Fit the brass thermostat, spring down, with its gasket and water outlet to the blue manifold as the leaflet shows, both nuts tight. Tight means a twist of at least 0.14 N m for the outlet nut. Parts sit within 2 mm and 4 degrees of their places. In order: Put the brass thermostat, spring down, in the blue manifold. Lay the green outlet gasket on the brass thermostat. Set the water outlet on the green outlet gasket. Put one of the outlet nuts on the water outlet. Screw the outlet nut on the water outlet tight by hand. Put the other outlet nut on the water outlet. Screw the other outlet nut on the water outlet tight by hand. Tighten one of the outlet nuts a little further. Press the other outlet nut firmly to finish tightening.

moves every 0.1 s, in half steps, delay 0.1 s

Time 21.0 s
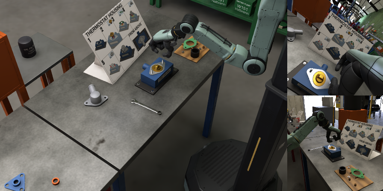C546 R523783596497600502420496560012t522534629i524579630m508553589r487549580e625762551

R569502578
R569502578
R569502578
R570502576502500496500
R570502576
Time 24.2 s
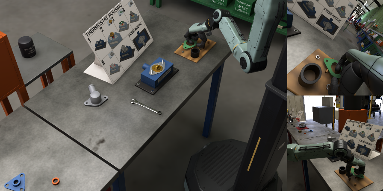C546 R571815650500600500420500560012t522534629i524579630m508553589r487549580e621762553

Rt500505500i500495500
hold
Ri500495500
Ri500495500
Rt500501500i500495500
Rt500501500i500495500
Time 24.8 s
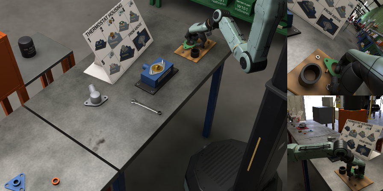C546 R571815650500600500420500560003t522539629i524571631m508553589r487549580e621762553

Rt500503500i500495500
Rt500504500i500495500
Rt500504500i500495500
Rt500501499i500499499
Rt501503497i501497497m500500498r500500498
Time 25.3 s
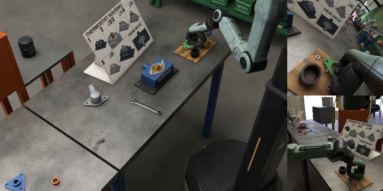C546 R571815650500600500420500560000t522541630i524567632m508553589r487549580e621762553

Rt501506497i501495496m500499496r500500496
Rt501506497
Rt501507497i501494497m500500496r500500496
Rm500500496r500500497
Rm500500496r500500497
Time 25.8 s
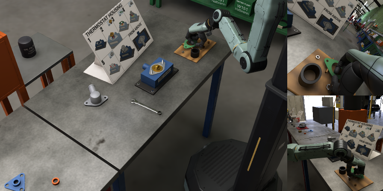C546 R571815650500600500420500560000t522541629i525567631m508552585r487549575e621762553

Rm500500496r500501497
hold
Rm500500496r500501497
hold
R500496500m500501497r500501497
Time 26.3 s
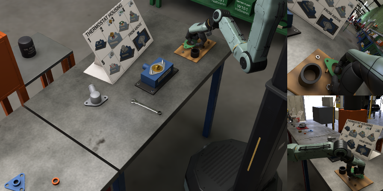C546 R571815650500600500420500560000t522541629i525567631m508552579r487550570e621762553

R501486498
R501474498
R501462498m500501499r500501499
R499446497
R497426497
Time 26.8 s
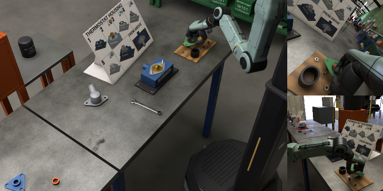C546 R571808649500600501420500560000t522541629i525567631m508554576r487551568e621762553

R495416496
R490420492500502500500
R484436481499502502500
R472458463501500503500
R460476445501500503500
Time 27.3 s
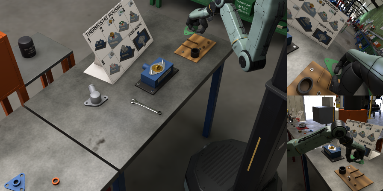C546 R568788646499600502421499561000t522541629i525567631m508554576r487552567e621762554

R447492429501500503500
R440500419502500505500
R439502417502502505500
R438502418
R441502422500500504500
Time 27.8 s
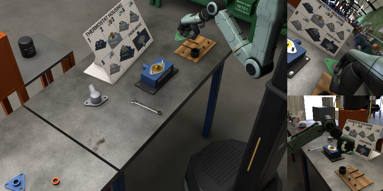C546 R552786625497600504422495562000t522541629i525567631m508554576r487552567e629761543

R444502427502500505500
R447504429502500505500
R448504427500500504500
R448502427500500504500
R447502429502500505500
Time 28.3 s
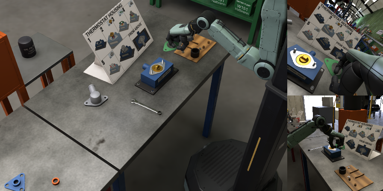C546 R538787606494600506422492562000t522541629i525567631m508554576r487552567e635760543

R449504429
R450508432500500504500
R453514440
R468524457
R482530475
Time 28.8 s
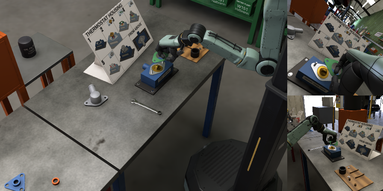C546 R523789586491599508423488562000t522541629i525567631m508554576r487552567e635761549

R492528488
R499520497
R502510501
hold
R500500500
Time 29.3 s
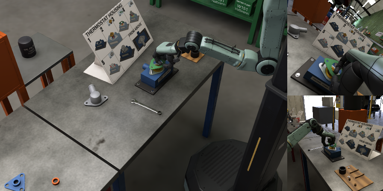C546 R522795584491599508423488562000t522541629i525567631m508554576r487552567e636761550

hold
R498500499501498498500
R496498498500494494500
R495498496498490488500
R497500497496492490500
R500502500495498491500
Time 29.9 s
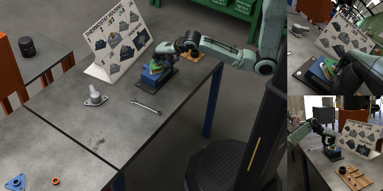C546 R521795583495600507420492559000t522541629i525567631m508554576r487552567e633761550

R500504500t501506497
R500506500t501504498i501496498
R500506500t500503499m500499502r500500501
R500504500m500499503r500499503
R500504500i500497499m500499503
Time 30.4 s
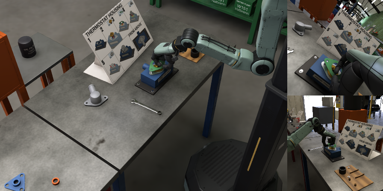C546 R521796583499600505419497558000t522541629i525566631m508554576r487552567e630761550

R500504500m500500503r500499503
R500504500
R500506500
hold
R502504501
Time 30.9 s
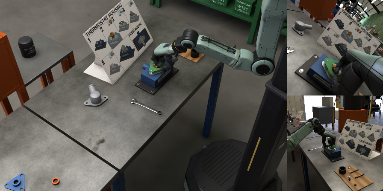C546 R521798583499600505419497558000t522541629i525566631m508553580r487550571e631761550

hold
hold
R500500500497500501500
R500500500492500503500
R499500502492500503500
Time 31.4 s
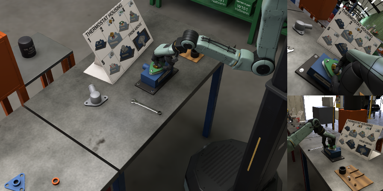C546 R521798583499600504419497558000t522541629i525566631m508553580r487550571e631761550

R499500502493500501500
hold
hold
R500500500499498502500
hold
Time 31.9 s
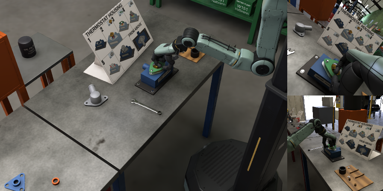C546 R521798583497600499419499558000t522541629i525566631m508553580r487550571e631761550

hold
R503500499
R503500497t500501500i500499500
R503500497t500499500i500501500
hold
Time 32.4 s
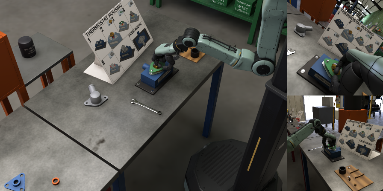C546 R522798583497600498418498558000t522541629i524567632m508553580r487550571e632761549

Rt500498500i500501499
Rt500498500
R500496500t500496500i500503499
R500492500t500494500i499509499m500500502r500499502
R500484500i499509500m500499506r500499505
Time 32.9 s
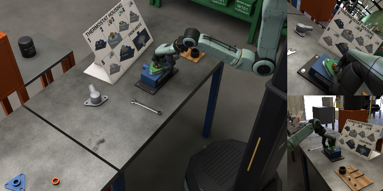C546 R522798582497600498418498558003t522539629i524569631m508553580r487550571e632761549

R500478500t500498500i499505500m500500506r500499506
R500470500t501501500m499500506r500499505
R500464500r500499503
R500464500t500501500r500500502
R500470500m500500501
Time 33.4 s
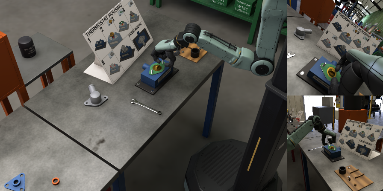C546 R522790582496600498418498558010t522535629i523577631m508553588r487548579e630761550

R498484499r500500501
R498496499m500500501
hold
hold
Rt500499501i500501502m500500501
Rt501493509i499511512m500501511
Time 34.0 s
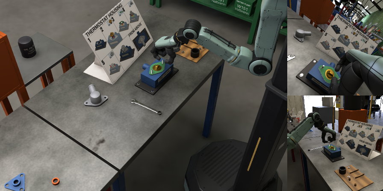C546 R522787582497600498418498558010t522536629i523577631m508553589r487548580e629761550

Rt501479519i501528520m498517541
Rt499464518i505540515m499543555
Rt499463509i505532505m501567545
Rt497473500i506515500m502551519
Ri504507499m502532503
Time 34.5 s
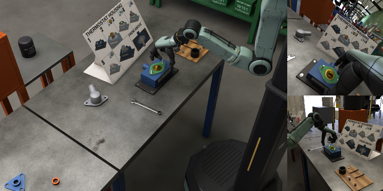C546 R522787582497600498418498558085t522501650i527617651m506592647r487548580e629761550

Rt498494499i503504500m501513500
Rm500507500
Rt500499500
hold
R495496496t500508501i500498500m500497500
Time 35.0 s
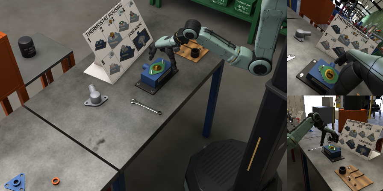C546 R522787582497600498418498558115t519487647i530622650m508625650r487548580e629761550

R486490488t500511501i500495500m500493500
R470484479501498498500t500511501i500493499m500490500
R452478469501492498500t500509500i501496498m500489500
R441478465500484500500t500505500m500489500
R440484467500474500500t500504500i500496499m500495500
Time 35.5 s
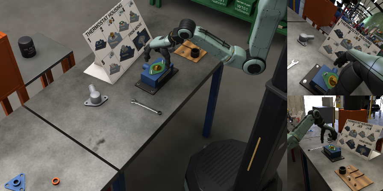C546 R512782576497600499415498552091t520502649i531612650m508612650r487548580e618762553

R443490470500466500500t500505500i500496500m500495500
R447492472500464500500i500495500m500496500
R447494472499464502500i500499500m500498500
R444494473499464502500t500512500i500494500m500493499r500500497
R443496475500466500500t500501500i500499500m500499500r499500500
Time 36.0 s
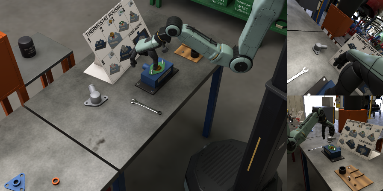C546 R496780568498600499402499521078t520509649i531606650m508606650r487548579e604760555

R443498475500466500500t500498500r500500501
R443500475499464502500
R443500476499464502500
R443500476499464502500
R442502474499464502500
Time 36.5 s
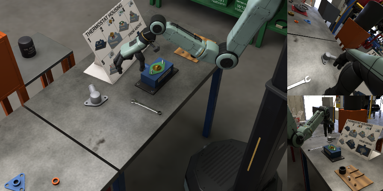C546 R482780561499600499400499490079t520507649i531606650m508605650r487548580e591757557

R441502476500466500500
R440502478500466500500
R440504478499466502500
R443504476499464502500
R445504477499464502500
